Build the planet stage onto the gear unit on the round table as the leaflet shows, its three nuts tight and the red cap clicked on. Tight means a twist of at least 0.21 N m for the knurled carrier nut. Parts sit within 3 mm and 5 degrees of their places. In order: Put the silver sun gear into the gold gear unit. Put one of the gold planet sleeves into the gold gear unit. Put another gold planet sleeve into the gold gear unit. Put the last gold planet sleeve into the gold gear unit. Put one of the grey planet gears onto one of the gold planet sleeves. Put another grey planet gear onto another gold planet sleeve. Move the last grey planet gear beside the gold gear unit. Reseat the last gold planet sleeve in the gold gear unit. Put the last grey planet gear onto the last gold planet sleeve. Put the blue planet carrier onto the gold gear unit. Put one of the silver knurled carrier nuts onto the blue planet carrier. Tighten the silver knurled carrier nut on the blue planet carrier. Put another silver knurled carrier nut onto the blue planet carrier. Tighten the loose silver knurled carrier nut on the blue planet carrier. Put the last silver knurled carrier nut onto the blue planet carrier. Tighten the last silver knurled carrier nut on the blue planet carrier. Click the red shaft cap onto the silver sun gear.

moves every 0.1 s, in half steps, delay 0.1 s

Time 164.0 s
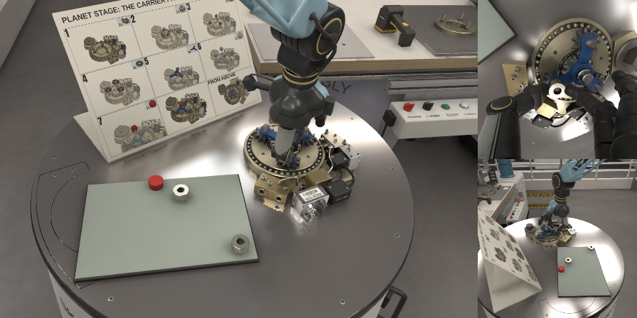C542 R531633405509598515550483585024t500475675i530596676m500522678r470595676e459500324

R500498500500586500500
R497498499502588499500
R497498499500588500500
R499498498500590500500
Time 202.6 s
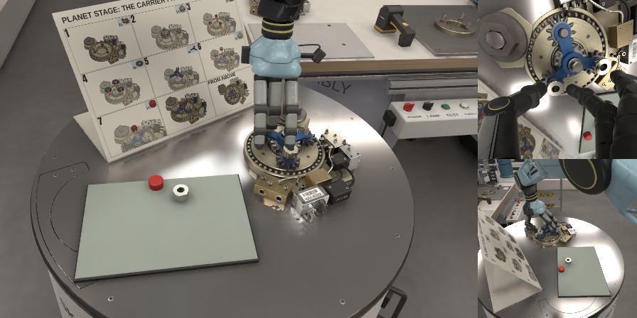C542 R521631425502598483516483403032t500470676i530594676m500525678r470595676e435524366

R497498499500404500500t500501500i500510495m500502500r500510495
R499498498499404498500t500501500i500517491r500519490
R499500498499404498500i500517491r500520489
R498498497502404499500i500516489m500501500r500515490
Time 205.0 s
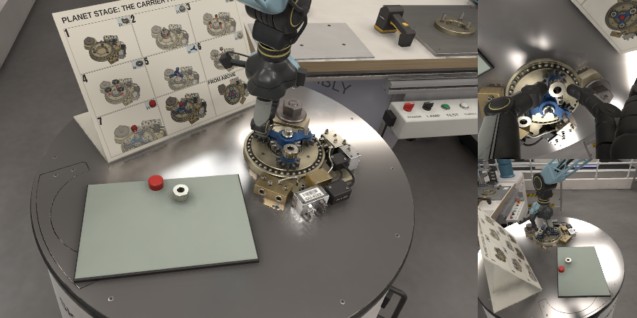C542 R521632425506598516534483592030t500472676i530623658m500525678r470624657e458505332

R498500501500570500500t500507498i500500499m500490497r500498502
R497500502500584500500t500516494i500497503m500476490r500494506
R497500502500588500500t500523491i500493506m500466484r500493506
R497498502500590500500t500520492i500492506m500470486r500492506
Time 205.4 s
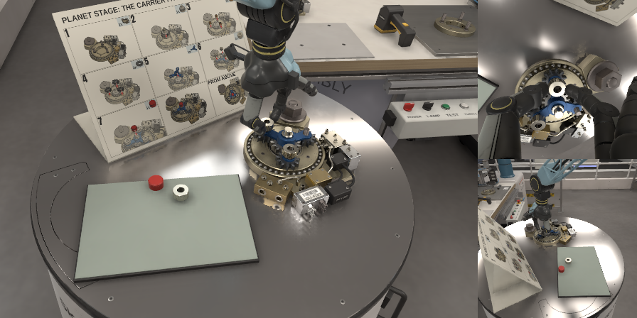C542 R521632425512599512569483570025t500474675i530621661m500522677r470623659e450504339

R498498504500592500500i500491507m500470487r500492506
R499498503500592500500t500518493i500493505m500472488r500492506
R499498503499592498500t500518494i500493504m500473489r500492505
R498498501499592498500t500517494i500496502m500474489r500492505
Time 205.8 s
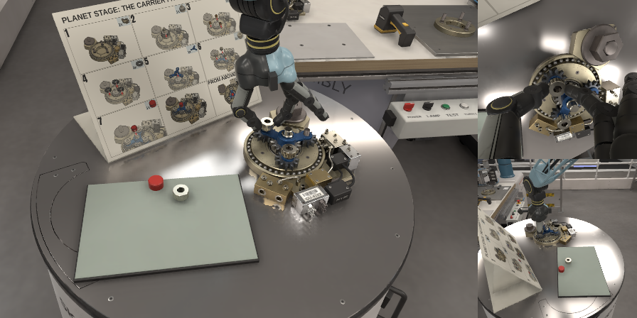C542 R521632425516599503598484515023t500475675i530612668m500522677r470613666e441506349

R500498500499594498500i500495503m500475490r500492505
R501498502500594500500t500516494i500493504r500492505
R503498501500596500500i500493504m500476490r500493504
R503500501500596500500t500516495m500477491
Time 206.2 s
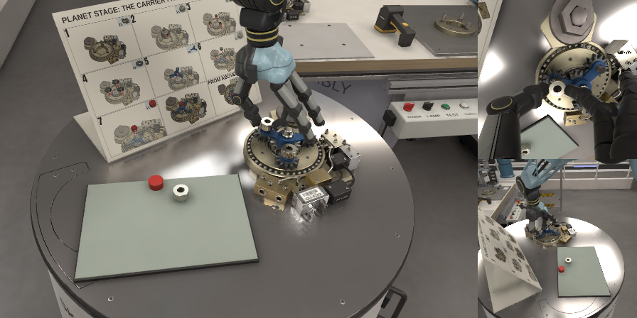C542 R520632425514599492586483451023t500475675i530605672m500521677r470603673e435513359

R503498498500596500500t500515495i500496502m500478491
R503498498500596500500r500498501
R503500498498596501500i500497501m500480492
R505500497498596501500t500515495
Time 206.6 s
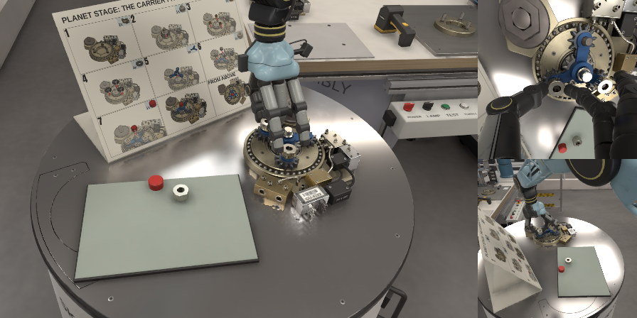C542 R520632425506599485536484408023t500474676i530599675m500521677r470599675e434522365

R504500495498596501500t500514495i500498501m500481493r500499500
R504500495500596500500i500498501e514532510
R506500494501596502500m500482493r500499500
R506500494501580502500r500498501
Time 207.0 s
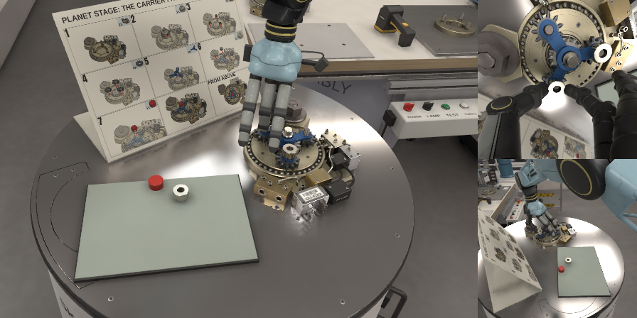C542 R520632426495599484470483406024t500474676i530596676m500521677r470597676e437529368

R504500495498544501500i500499500
hold
R504500495500500500500
R504498495
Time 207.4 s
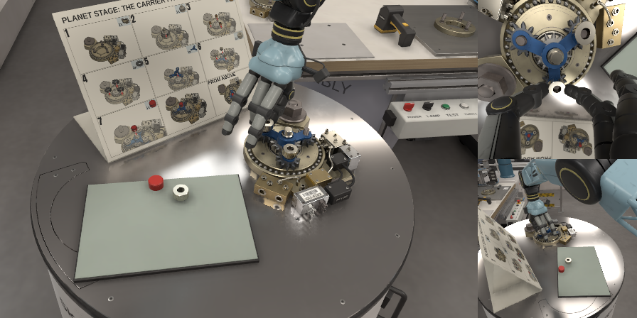C542 R520632426489598486438482424024t500474675i530594676m500521677r470595676e438532368

hold
Rt500508498m500490497
Rt500501500m500499500
R504494495500496500500t500499500m500501500
R504492495500488500500
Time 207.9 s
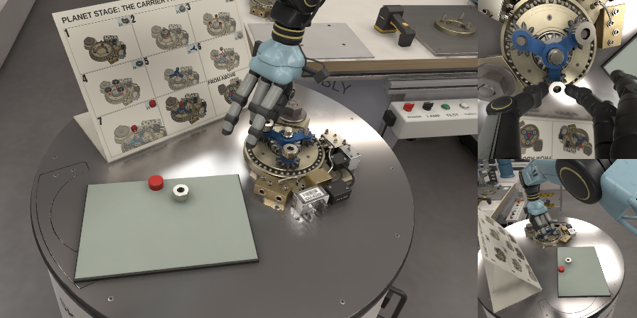C542 R520632426489599487438483423025t500474676i530595676m500522678r470595676e439531368

R501492494500468500500t500499499m500500499
R498494497500438500500m500500499
R496496498500414500500t500498500m500503500
R496498498499404498500t500498500
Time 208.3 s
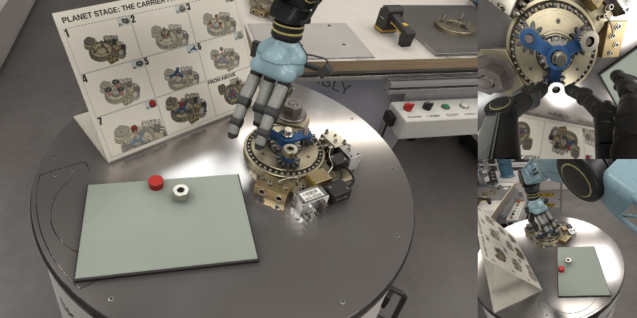C542 R521631425492599485457483411028t500471676i530595676m500523677r470595676e438530367

R497500499499402498500t500498500
R497498499499402498500m500501500
R497498499500404500500i500502499r500502499
R499498498502404499500t500501500i500515492m500502500r500515491e485456481
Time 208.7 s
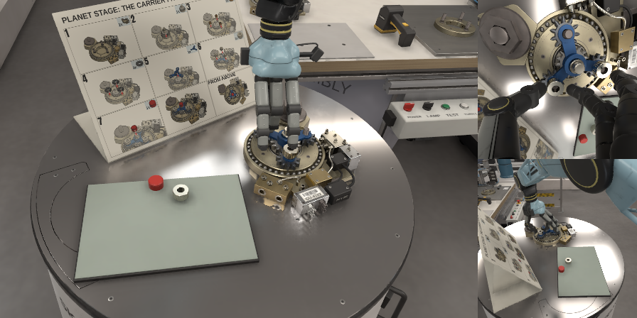C542 R521631425504598483523483404033t500469676i530595676m500526678r470595676e435524366

R499500498501404497500i500517491r500517491
R499498498501404497500i500516490r500516490
R499498498499404498500i500515489r500515489
R501498494500404500500i500513490r500512491
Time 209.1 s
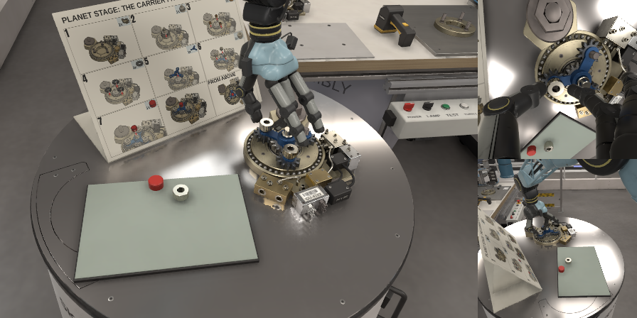C542 R520631425514599490579483441034t500470676i530610668m500527678r470611668e433515361

R498500497500404500500r500510492
R501498497502406499500t500499500i500505496
R501498497502410499500
R502498499500412500500
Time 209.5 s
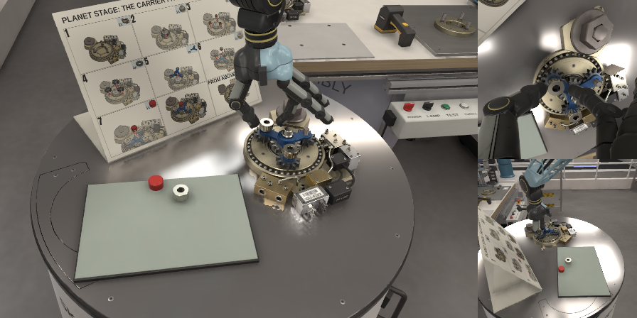C542 R520631425517599500598483504034t500470676i530623658m500528678r470624658e437507352

R502498499500412500500i500501499
R501500497500412500500
R502500496500414500500
R503504498501414502500
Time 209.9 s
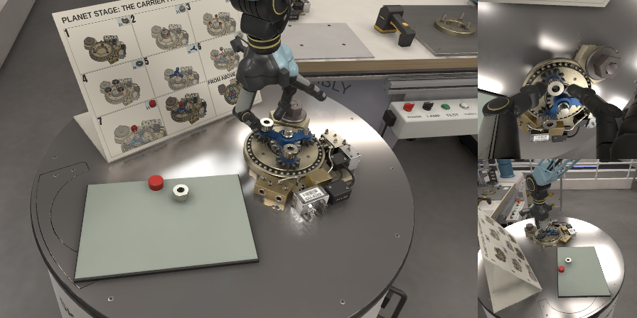C542 R520631425514598510577483561035t500469676i530624657m500528678r470624657e446503341

R502508499501414502500
R502510499501438502500
R502504499501472502500
hold
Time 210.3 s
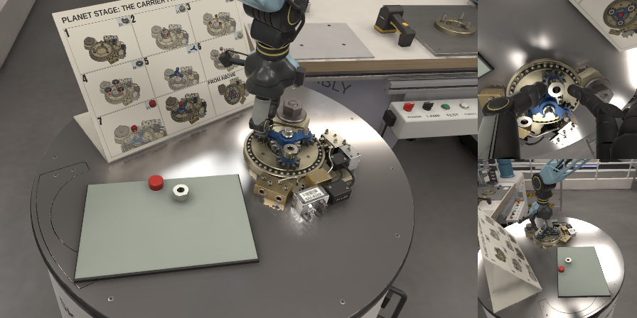C542 R521632425506598516532483593035t500469676i530624657m500528678r470624657e457505333

hold
R501500497
R501500497500500500500
Rt500502500m500499500
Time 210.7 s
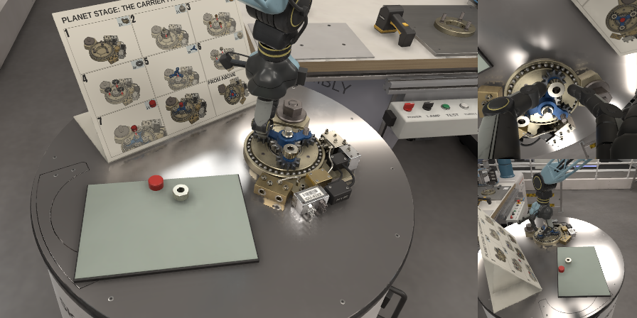C542 R521632425505598517530483594035t500469676i530624657m500528678r470624657e458505332

R499500498500504500500t500504500m500496500
R499500498500508500500t500504500
R500500500500514500500t500504500m500496500
R500500500500524500500t500501500m500499500
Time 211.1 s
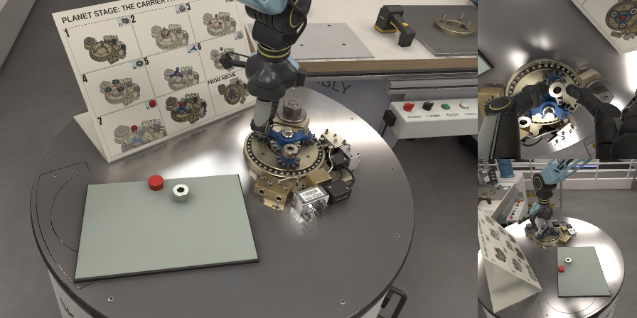C542 R520632425505598516533483593029t500472676i530624657m500524678r470624657e458505332

R498500501500550500500t500508498i500497503m500487496r500497502
R498498501500574500500t500518494i500494505m500473489r500493506
R497498502500586500500t500524490i500493506m500464483r500492506
R497498502500588500500t500521491i500492506m500469485r500492506
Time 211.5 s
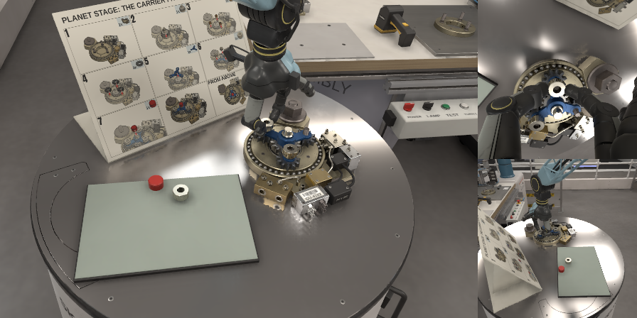C542 R521633425511599513566483573024t500474675i530621660m500522677r470620661e452504337

R497498502500588500500t500520492i500492506m500470487r500492506
R498498504499590498500t500518494i500492506m500473489r500492505
R499498503499592498500i500492505m500474489r500492505
R499498503500592500500t500517494i500492505m500475490r500492505
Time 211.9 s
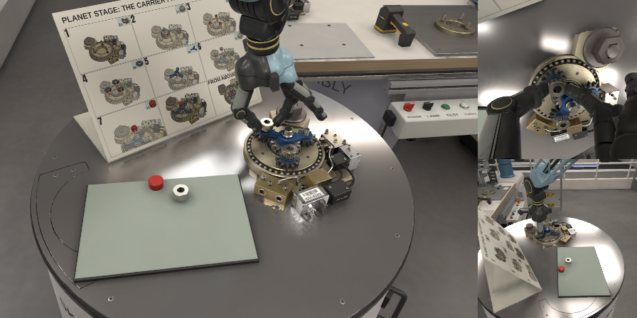C542 R521633425516599503597483520023t500475675i530612667m500522677r470610668e442505348

R501498502502592499500t500516494i500492505r500492505
R500498500499594498500i500492505m500476491r500492505
R500498500499596498500t500515495i500492504m500478491r500491504
R500500500500596500500i500494503r500493503
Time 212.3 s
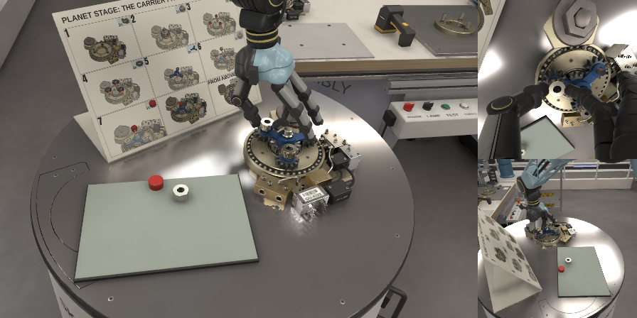C542 R520633425515599492588483456024t500475675i530602673m500522677r470601674e435512358

R503500501500596500500t500514495i500495502m500479492
R503500498498596501500i500496502
R504500499498596501500m500480492
R503500498500596500500m500481493
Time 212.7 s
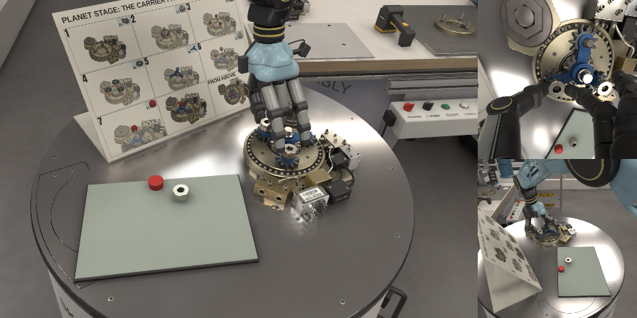C542 R520633425507599484540483410024t500474676i530596676m500521677r470595676e433521365

R503500498500596500500t500514496
R503498498500596500500
R505500497501596502500
R504500495501594502500e514526507
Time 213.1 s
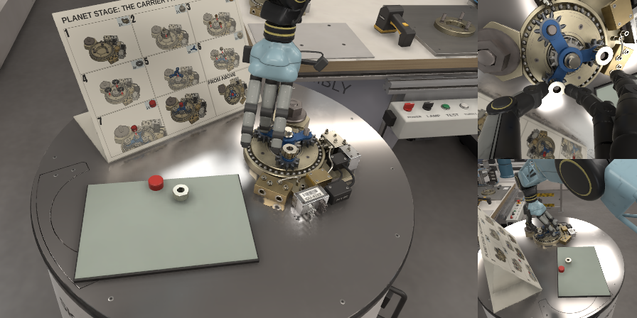C542 R520633426496599483474483405024t500474676i530595677m500521678r470595676e436529368

R504500495501572502500t500513495m500483493
R502500496498536501500t500512496m500484494
hold
hold
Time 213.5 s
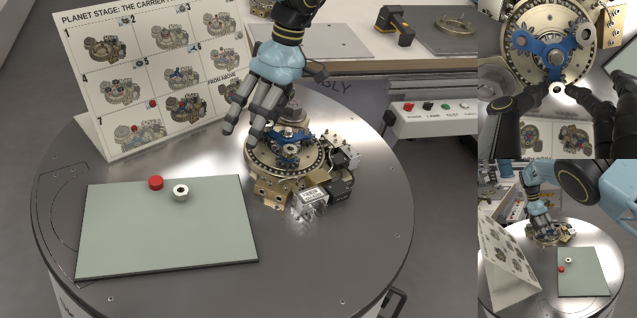C542 R520633426489598486438483424024t500474676i530594677m500522678r470595676e438532369

R502498496t500511496m500485494
Rt500505499m500493498
R502496496500498500500t500499500m500499500
R502494496500492500500m500501500
R502492496500478500500
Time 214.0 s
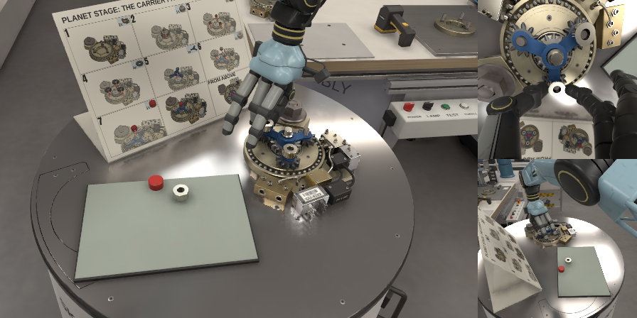C542 R520632425489598486438482423027t500473676i530594677m500523678r470595676e438532369

R499492496500450500500t500500499
R498494497502422499500t500499500m500502500
R496494498500406500500t500497500m500504500
R494496499499402498500t500497500m500503500
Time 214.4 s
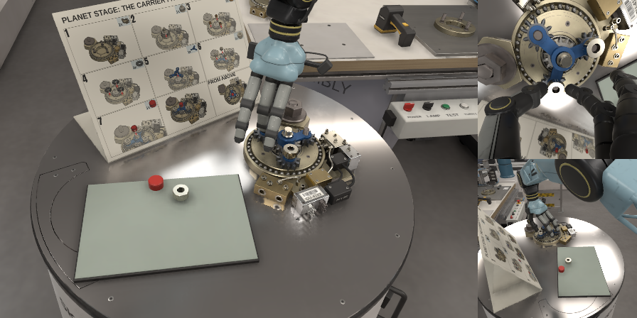C542 R521631425495599484473483405030t500471676i530594677m500524678r470595676e437530368

R497500499499402498500
R497500499501402497500i500506497m500501500r500505498
R498500497500402500500t500501500i500517491m500502500r500517491
R497498499500404500500i500520488r500520488
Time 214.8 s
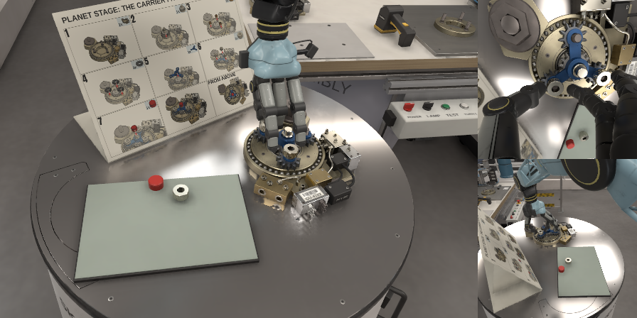C542 R521631425507599484540483410035t500469676i530597675m500527678r470598675e434523366

R497498499499404498500i500519487r500518488
R497498499501404497500i500514490r500514490
R498498497502404499500i500510492r500509493
R502498496500404500500r500505496
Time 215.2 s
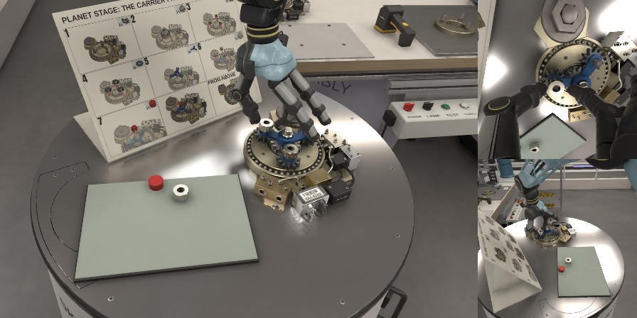C542 R520631425516598492588482456035t500470676i530621661m500528678r470621660e433514360

R501500497500406500500r500502498
R499500498500408500500i500502499r500504496
R501498497502410499500
R502498496502412499500r500504496
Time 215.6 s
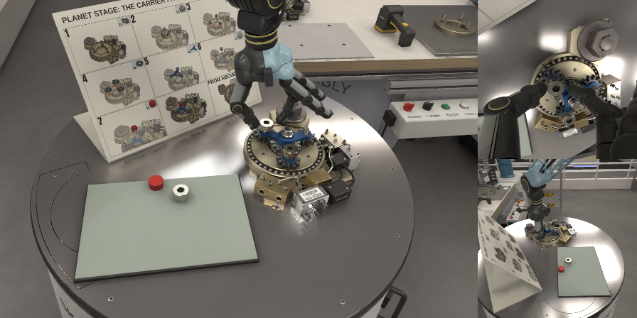C542 R520631425517599503596483521035t500470676i530625657m500528678r470622660e438506350

R501498497500414500500r500503497
R501500497500414500500i500501499
R502502499500414500500i500502498
R503508498501414502500
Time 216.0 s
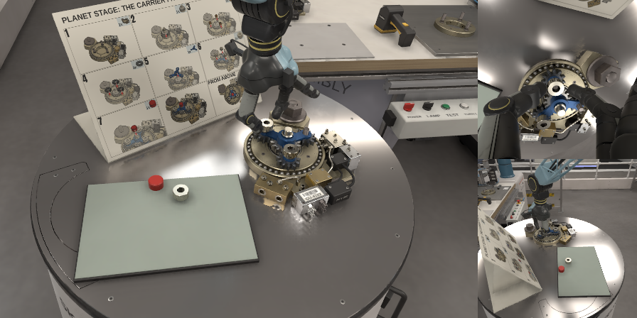C542 R520631425512598513566482573035t500470676i530623659m500528678r470621660e448503340

R503510498499426503500r500503497
R502508499501458502500
R500502500501486502500
Rr500503497
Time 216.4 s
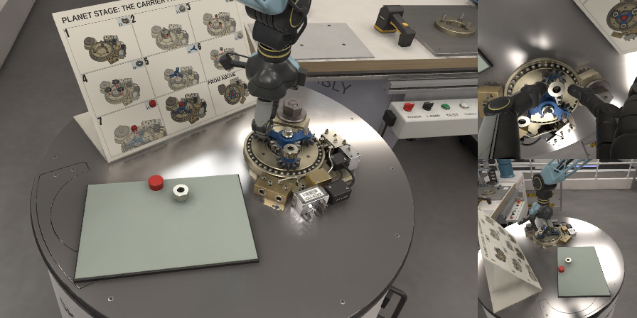C542 R520633425505598517530482594035t500470676i530623659m500528678r470620661e458505333

hold
Rr500503497
Rr500503497
R501500497r500503497
Rr500503497
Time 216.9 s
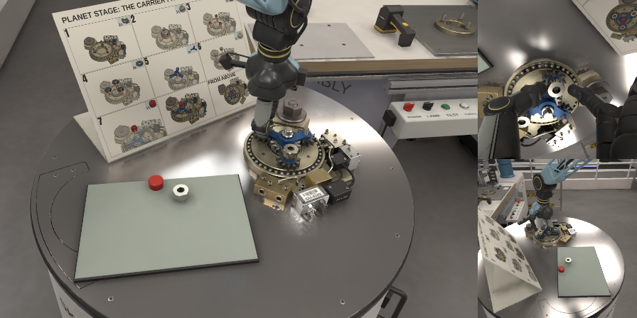C542 R520633425505598517530482594035t500470676i530623659m500528678r470618663e458505332

hold
R500500500r500505496
Rr500506495
Rt500502500i500502498m500499500r500509492
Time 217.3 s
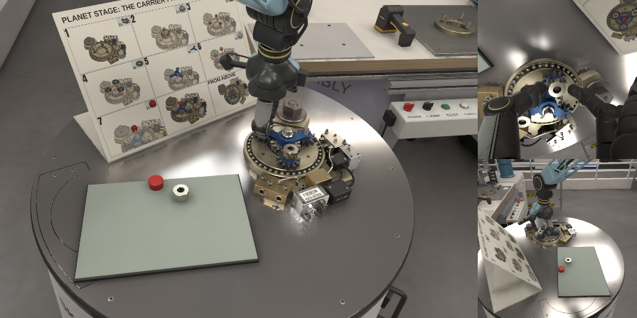C542 R521633425505598517530482594035t500470676i530623659m500528678r470616664e458505332

R500498500499502498500t500505500m500496500
R500498500499506498500t500505500
R498498501500510500500t500501500m500495500
R498500501500516500500t500503499m500498499
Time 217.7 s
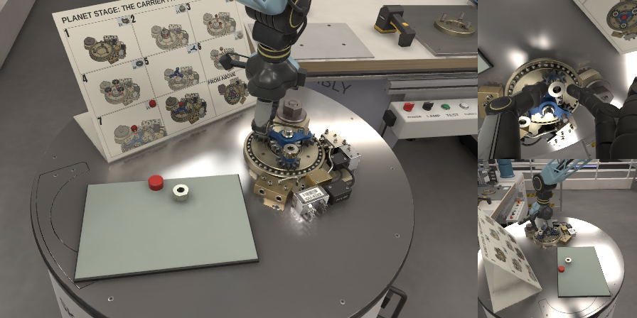C542 R521633425506599516532483593030t500472676i530622659m500525678r470621661e457505333

R498500501500538500500t500509497i500500499m500489496r500501499
R496500501500566500500t500516494i500497503m500479491r500498502
R497498502500584500500t500520492i500494505m500472488r500494505
R498498501502588499500i500493505r500493506
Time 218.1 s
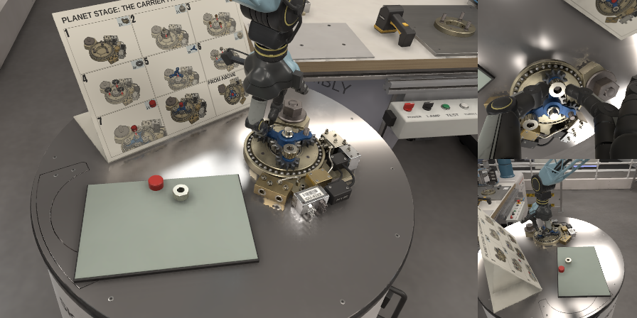C542 R521633425509599514556483581025t500475675i530619662m500523677r470619662e453504337

R498498501502588499500t500520493i500492506m500471488r500492506
R498498501500590500500i500493505r500494505
R498498501500590500500t500519493i500493505m500472488r500495504e445522558
R501498502500590500500t500518493i500496503r500497502
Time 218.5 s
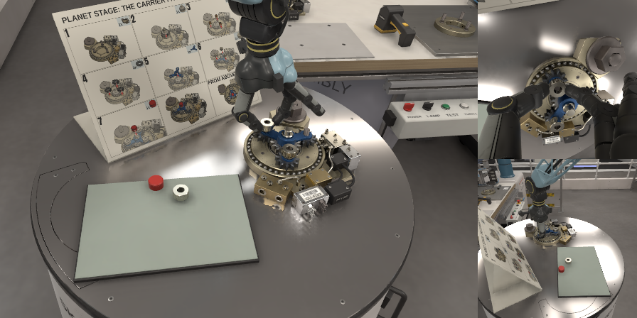C542 R520633425516599506593483533023t500476675i530611668m500522677r470611668e442505347

R501498502499592498500t500517494m500474490
R503498501499594498500i500500499m500475490r500499500
R502498499499596498500t500517494m500476490r500498501
R502498499500596500500t500516494m500477491r500497502
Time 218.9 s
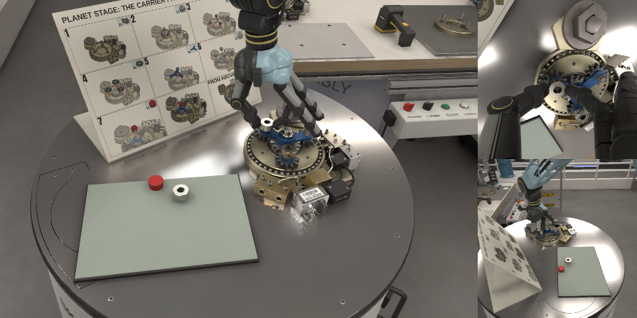C542 R520633425516599495594483470023t500475675i530607671m500522677r470608670e434512358

R502500499500596500500m500478491r500495503
R503498498500596500500t500515495m500479492r500496502
R503498498500596500500m500480492r500498501
R503500498500596500500r500498501
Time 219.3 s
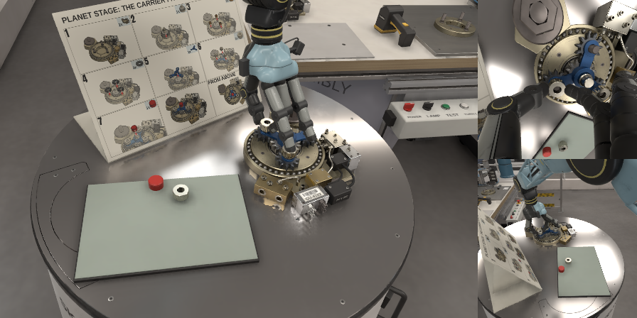C542 R520633425509599486553483417023t500475676i530602674m500522677r470603673e432521365

R505500497500596500500t500515495m500481493r500497501
R505498497500594500500
R504500495501594502500t500514495r500497501
R504498495501596502500i500506496m500482493r500496502
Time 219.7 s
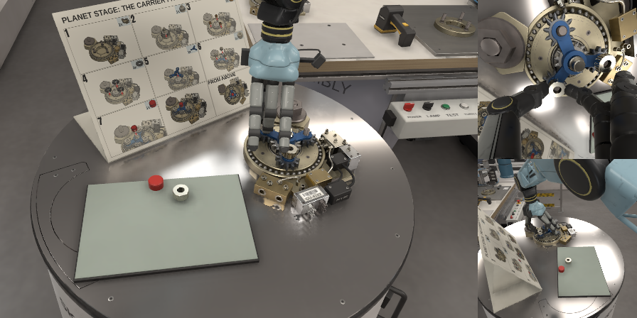C542 R520633426499599483489483402024t500475676i530602674m500522677r470600674e435529368

R504498495499586503500r500496502
R502498496498552501500
hold
hold
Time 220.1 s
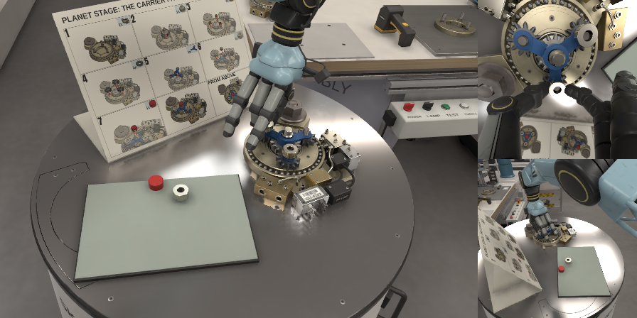C542 R521633426489598486439482423024t500475676i530603674m500522677r470596676e438532369

hold
hold
Rt500508497i500503498m500489496
R502496496500498500500t500501500i500501500m500498500
R502492496500492500500t500499500m500501500
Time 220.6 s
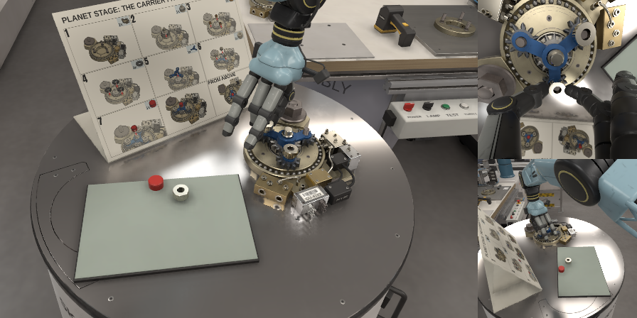C542 R520633425489598486438482423024t500475676i530602674m500522677r470595676e438532369

R501490497500480500500
R498490497500450500500t500500499m500500499
R496494498500422500500t500499500i500498501m500501500
R496496498500406500500t500497499i500503498m500503500r500505497e477474498
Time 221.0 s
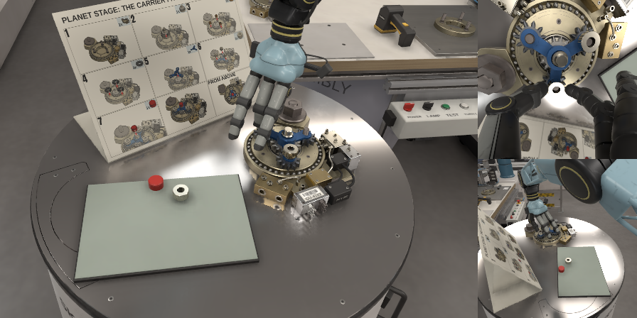C542 R521631425493598484458482411028t500472676i530603673m500523677r470595676e438531368

R496498498500402500500i500503498
R497498499499402498500i500502499
R497498499499404498500t500499500r500502499
R498498497499404498500i500510493m500501500r500511494
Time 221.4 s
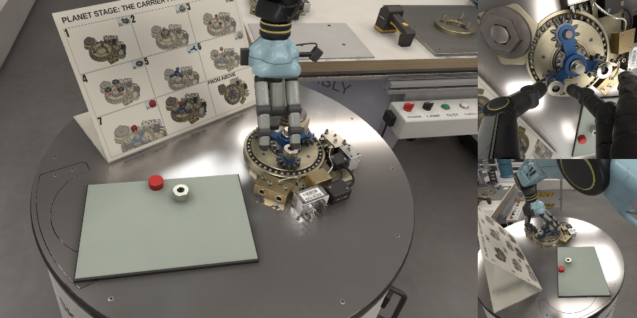C542 R521631425504598483524482405033t500470675i530605672m500526677r470600674e434525367

R499498498500404500500i500514490m500502501r500518489
R499500498500404500500i500514490r500518488
R499500498502404499500i500509492r500513490
R499498498501404497500i500506495r500508493
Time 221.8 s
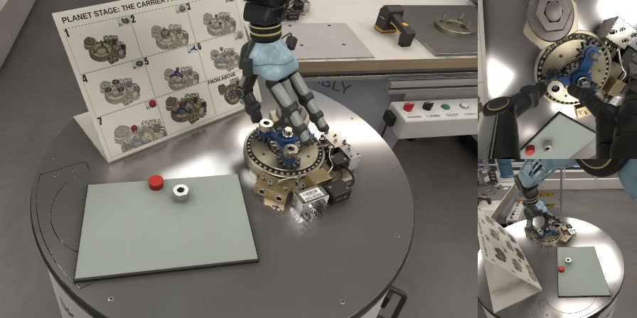C542 R521631425514598489579483442035t500469675i530618663m500528678r470618663e432516362

R499496496501406497500r500505496
R499498498500406500500
R501500497500408500500i500504496r500501499
R501498497500410500500
